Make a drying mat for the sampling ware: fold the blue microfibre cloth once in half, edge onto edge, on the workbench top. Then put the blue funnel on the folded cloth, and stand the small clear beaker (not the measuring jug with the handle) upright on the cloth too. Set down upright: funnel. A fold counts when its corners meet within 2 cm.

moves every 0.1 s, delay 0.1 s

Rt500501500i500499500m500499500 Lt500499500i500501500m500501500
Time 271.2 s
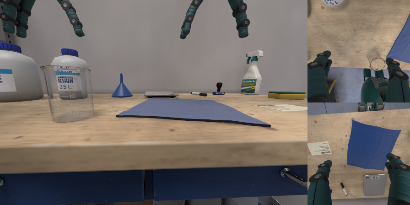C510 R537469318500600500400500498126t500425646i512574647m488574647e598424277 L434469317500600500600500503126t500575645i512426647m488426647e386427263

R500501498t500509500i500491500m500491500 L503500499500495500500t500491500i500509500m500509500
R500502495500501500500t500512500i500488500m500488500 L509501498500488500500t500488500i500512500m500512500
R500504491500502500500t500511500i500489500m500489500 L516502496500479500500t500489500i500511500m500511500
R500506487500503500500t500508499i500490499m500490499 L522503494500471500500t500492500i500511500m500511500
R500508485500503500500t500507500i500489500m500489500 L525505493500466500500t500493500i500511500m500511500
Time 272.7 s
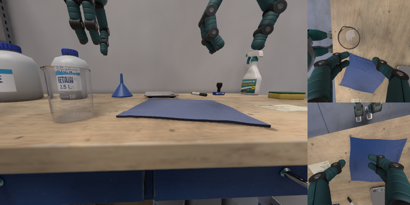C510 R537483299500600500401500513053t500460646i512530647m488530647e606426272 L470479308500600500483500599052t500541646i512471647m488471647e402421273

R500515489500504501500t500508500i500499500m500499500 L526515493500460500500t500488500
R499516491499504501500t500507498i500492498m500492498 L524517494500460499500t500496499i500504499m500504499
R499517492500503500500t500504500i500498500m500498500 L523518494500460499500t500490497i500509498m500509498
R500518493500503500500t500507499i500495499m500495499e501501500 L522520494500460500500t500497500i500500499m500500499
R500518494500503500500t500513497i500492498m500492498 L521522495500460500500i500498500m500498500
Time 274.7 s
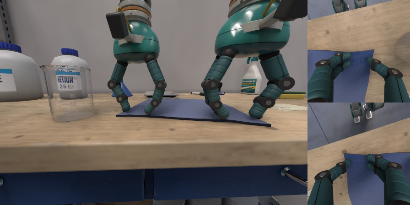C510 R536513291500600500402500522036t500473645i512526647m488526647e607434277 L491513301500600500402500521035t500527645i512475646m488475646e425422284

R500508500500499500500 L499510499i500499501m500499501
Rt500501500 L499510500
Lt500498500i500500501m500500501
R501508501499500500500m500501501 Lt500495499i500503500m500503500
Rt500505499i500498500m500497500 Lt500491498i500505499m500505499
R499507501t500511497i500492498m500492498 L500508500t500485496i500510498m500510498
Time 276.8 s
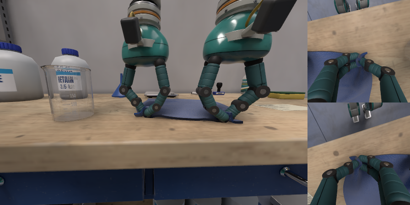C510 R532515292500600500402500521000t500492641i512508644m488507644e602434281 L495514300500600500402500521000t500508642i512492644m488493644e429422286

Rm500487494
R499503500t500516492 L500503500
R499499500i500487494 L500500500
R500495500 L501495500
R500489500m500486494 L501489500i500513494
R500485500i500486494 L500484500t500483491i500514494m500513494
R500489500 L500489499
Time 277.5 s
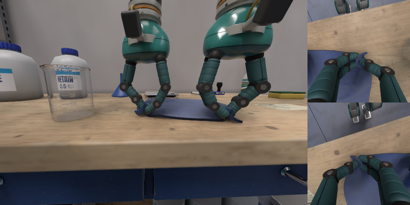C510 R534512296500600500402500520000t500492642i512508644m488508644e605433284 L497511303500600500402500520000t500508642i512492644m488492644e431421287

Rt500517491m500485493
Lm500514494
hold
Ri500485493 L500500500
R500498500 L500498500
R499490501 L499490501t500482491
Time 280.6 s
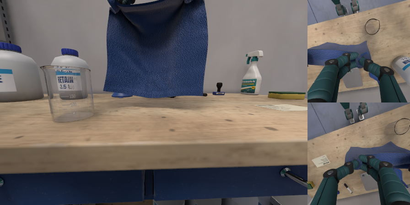C510 R515453309500600500403500523000t500493642i512508645m488507645e581416280 L479453317500600500403500523000t500508643i512492645m488492645e420414276

hold
hold
hold
hold
R501506505 L501506505
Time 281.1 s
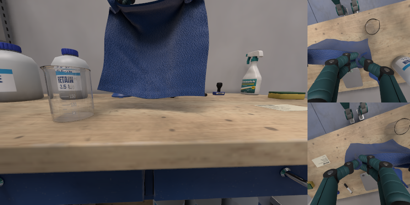C510 R515453309500600500403500523000t500493642i512508645m488507645e581416280 L479453317500600500403500523000t500508643i512492645m488492645e420414276

R502513511 L503513511501500500500
R504520520 L505520519502500499500
R506523526e501510508 L506523526502500499500
R507525530 L506525531502500500500
R508525534 L508525533503500500500
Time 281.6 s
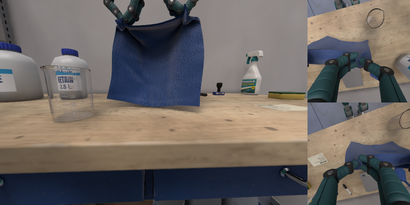C510 R517461316500600500403500523000t500493642i512508645m488507645e581420283 L480461325501600502403500523000t500508643i512492645m488492645e422418280

R508525536 L508525535503500499500
R508524536 L508525536503500499500
R507524535e493513511 L508524536503500499500
R507524535e492513510 L508523534
R507523533e491514511 L508523532503500499500
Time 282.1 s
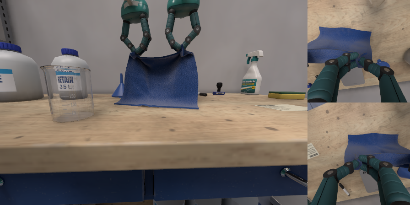C510 R521475335500600500403500523000t500493642i512508645m488507645e579428290 L485474344502600506403500523000t500508643i512492645m488492645e431426288

R507522530 L507522530
R505517523 L505517524503500500500
R503515513 L503515514
R499512494 L498512494499500500500
R494511476 L494512476496500501500
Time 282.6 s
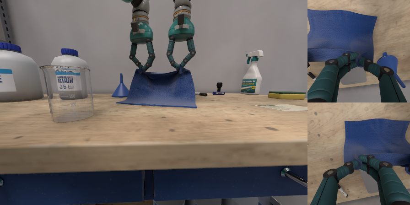C510 R525485349500600500403500523000t500493642i512508645m488507645e575435295 L488485358502600509403500523000t500508643i512492645m488492645e441435293

R493511470 L493511470495500501500
R494513472e514496493 L494512473495500501500
R496512480 L496512480496500501500
R497509486 L497510486497500501500
R498505492 L498505492
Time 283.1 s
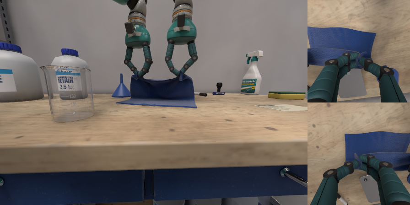C510 R522492336500600501403500523000t500493642i512508645m488507645e582434292 L485492345500600502403500523000t500508643i512492645m488492645e431434292

hold
hold
hold
hold
R497501494500502500500 L497501496499501500500
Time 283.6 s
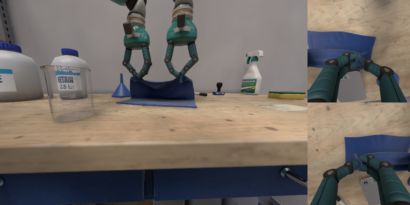C510 R521493334500600500403500523000t500493642i512508645m488507645e583434292 L485493343500600501403500523000t500508643i512492645m488492645e430434292

R493502488500503500500 L494502491499503500500
R493501487500503500500 L494502491500503500500
R495501490500502500500 L496501493
R498501495 L498500497500501500500
Rt500517491i500486493
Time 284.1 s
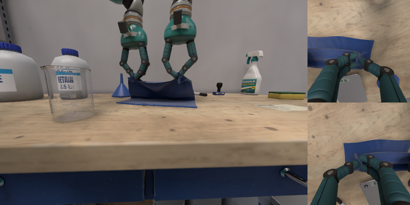C510 R519494329500600500404500526000t500493642i512507645m488507645e583434292 L482494339500600500403500526000t500508643i512492645m488492645e426433291

Rt500510495i500492496m500491496 Lt500489494i500509495m500509496
Rt500498501i500503500m500503500 Lt500502500i500498500m500497500
Rt500489503i500510502m500510502 Lt500511503i500490502m500490502
Rt500487504i500511502m500512502 Lt500513503i500489502m500488502
Rt500488503i500511502m500510502 Lt500512503i500490502m500490502
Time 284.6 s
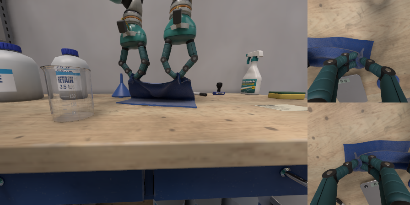C510 R518494329500600500404500527009t500487644i512513646m488513646e583434292 L482494339500600500404500527010t500514644i512487646m488487646e425433291

Rt500495501i500505501m500505501 Lt500505501i500496501m500495501
Ri500501500m500501500 Lt500501500i500499500m500499500
hold
hold
R510494498500504500500 L496495507503499500500t500506500i500493500m500493500
R522487496500508500500 L491490515505498499500
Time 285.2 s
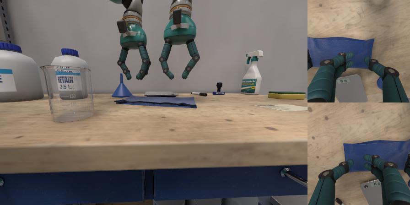C510 R519494329500600500404500527023t500479646i512519647m488519647e583434292 L482493340500600500404500527023t500521646i512481647m488481647e425433291

R535483493500511500500e528492482 L487485524508497499500e496493496
R545482491500514500500e535491476 L483484531511496499500
R553480490500516500500 L480484537512495499500
R558481489500517500500 L478485541513495498500
R559483489500518500500 L478486543513495498500
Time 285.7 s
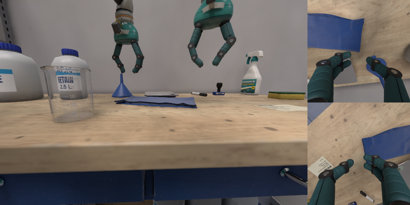C510 R542484324500600501414499550023t500479646i512519647m488519647e599431281 L473486356501598518402498519036t500527646i512474647m488474647e423431290

R559484488500518499500 L477487543513495498500
R556485489499517499500e530504468 L477489543514495497500
R551488490499514500500e525505471 L477491543514495497500
R541491492500509500500e519506477 L477494541512495497500
R531495494500503499500 L480497537510496498500
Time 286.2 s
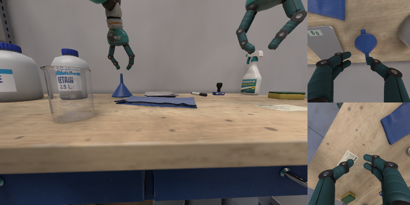C510 R571477318499600500432499573023t500479646i512519647m488519647e618434264 L461479380504591541400500510036t500527646i512474647m488474647e423434291

R516498497 L485501530506498499500
L489503522
R500500500 L494503512
R500500500 L498501504
hold
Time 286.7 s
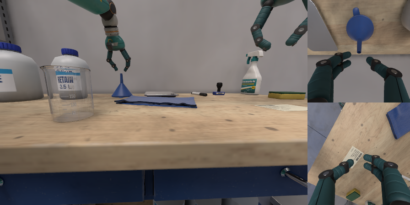C510 R577476317500600500433500574023t500479646i512519647m488519647e621435259 L455480392504588547400501507036t500527646i512474647m488474647e428440295

hold
L499510499
L497520499
L497524499
L499521500
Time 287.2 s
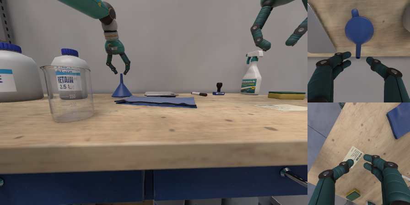C510 R577476317500600500433500574023t500479646i512519647m488519647e621435259 L454485392504588548400500507036t500527646i512474647m488474647e426441295

L500518500
L500513500
hold
L500502500
hold
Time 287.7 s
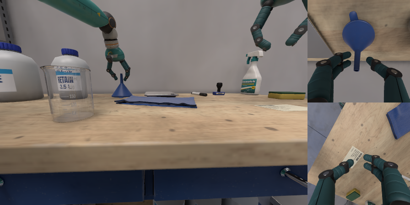C510 R577476317500600500433500574023t500479646i512519647m488519647e621435259 L454492392504588548400500507036t500527646i512474647m488474647e423444295

Lt500494500i500506500m500505500
hold
Lt500494500i500506500m500505500
Lt500494500i500506500m500505500
Lt500494500i500506500m500505500
Lt500494500i500506500m500505500
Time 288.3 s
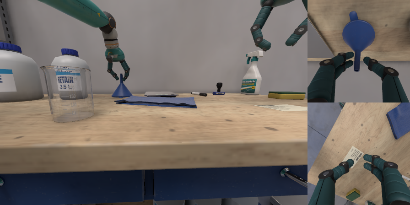C510 R577476317500600500433500574023t500479646i512519647m488519647e621435259 L454492392504588548400500507021t500519646i512481647m488480647e423444295

Lt500494500i500506500m500505500
Lt500494500i500506500m500505500
Lt500494500i500507500m500505500
Lt500500499i500501499m500505500
Lt500495498i500505498m500503499
